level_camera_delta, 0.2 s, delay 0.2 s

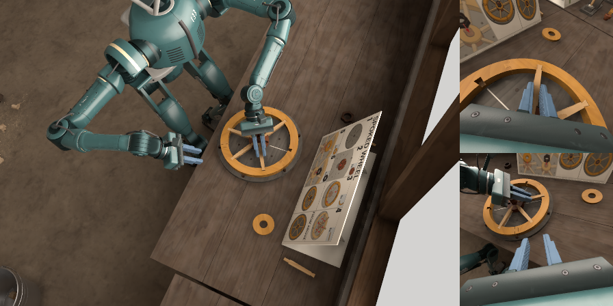R -249 1146 546, 70 71 10, 14 0 -99, 28. L -43 1236 589, 9 64 -76, -99 0 -11, 12. Base. Camera 2081, -11 90 43, 99 12 0

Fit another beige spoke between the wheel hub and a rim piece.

R500500500 L500507500500500500488 B500500500
